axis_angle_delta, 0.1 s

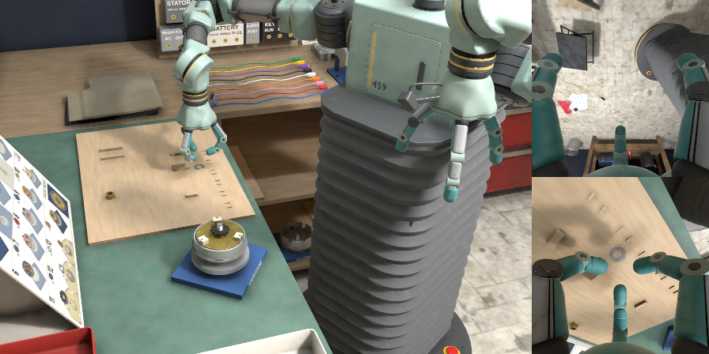R 319 -406 829, -1 1 -100, 20 98 0, 36, tips 0 -26 132, 23 13 132, -23 13 132. L 400 271 1134, 0 0 -100, 0 -100 0, 142, tips 0 82 147, 71 -41 147, -71 -41 147. Base. Camera 1159 588 1601, -62 -57 -54, -68 73 2

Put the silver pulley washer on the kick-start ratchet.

right position: -0.5 -0.7 -0.7; rotation: -0.63 0.07 -0.78 0.8; gripper: 3.6; thumb: 0.0 0.0 0.0; index: 0.0 0.0 0.0; middle: 0.0 0.1 0.0
left position: 0.1 0.0 0.0
base: 0.0 0.0 0.0
